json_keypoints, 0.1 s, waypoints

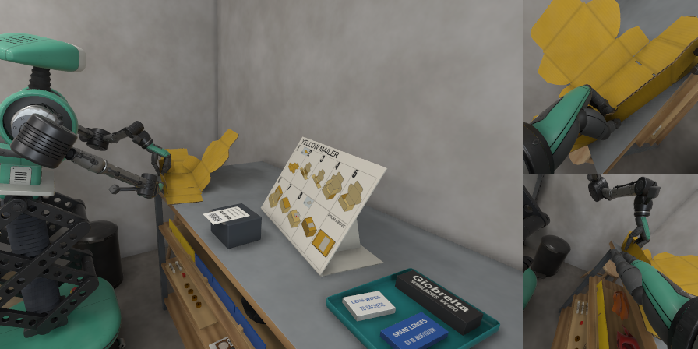R 359 -206 764, 11 38 -92, 28 88 39, 30, tips 55 104 74, 27 144 97, 4 154 102, -18 144 97, -40 123 85. L 479 11 818, 0 0 -100, -94 33 0, 0, tips 20 -35 124, 21 -46 124, 5 -46 122, -12 -44 120, -27 -49 109. Base. Camera 114 -1310 1224, 54 79 -29, 83 -56 4
{"right": {"points": [345.7, -251.5, 874.1, 352.4, -228.1, 753.9, 366.3, -184.4, 773.6], "thumb": [55.2, 103.7, 74.3], "index": [26.5, 143.6, 96.9], "middle": [4.2, 153.6, 101.9], "ring": [-17.7, 144.5, 97.2], "little": [-39.6, 122.5, 85.3]}, "left": {"points": [478.7, 10.7, 937.5, 469.5, 14.1, 817.5, 488.4, 7.6, 817.5], "thumb": [20.3, -34.6, 123.6], "index": [20.9, -46.2, 124.0], "middle": [5.2, -45.6, 121.9], "ring": [-11.6, -44.3, 120.0], "little": [-27.3, -48.7, 109.5]}, "base": [0.0, 0.0, 0.000]}

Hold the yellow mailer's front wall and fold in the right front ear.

{"right": {"points": [354.5, -253.5, 874.4, 361.3, -229.7, 754.3, 375.0, -186.3, 774.0], "thumb": [56.0, 103.9, 74.3], "middle": [4.5, 153.3, 102.0], "ring": [-17.9, 145.3, 96.6], "little": [-40.2, 122.4, 84.7]}, "left": {"points": [479.0, 11.6, 929.2, 469.6, 15.2, 809.2, 488.5, 8.7, 809.2], "thumb": [20.9, -70.0, 105.9], "index": [18.6, -29.5, 115.1], "middle": [5.1, -42.1, 120.3], "ring": [-11.6, -41.3, 119.0], "little": [-27.2, -48.6, 109.4]}, "base": [-0.2, -0.1, 0.000]}
